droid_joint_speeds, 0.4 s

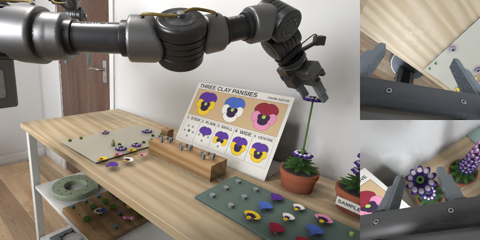R joints 86 62 -53 39 -58 -27 -102, 646 -800 296, 62 -40 -68, -54 -84 0, 56. L joints 125 18 -120 82 -78 35 168, 583 214 316, 0 0 -100, 34 -94 0, 110. Torso joints 708. Base. Camera -183 -893 399, 81 53 -26, 56 -82 6

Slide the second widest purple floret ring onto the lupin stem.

[-0.47, 0.04, -0.01, 0.13, 0.34, 0.20, 0.13, 0.57, 0.00, 0.00, 0.00, 0.00, 0.00, 0.00, 0.00, 0.00, 0.000, 0.000, 0.000, 0.000]
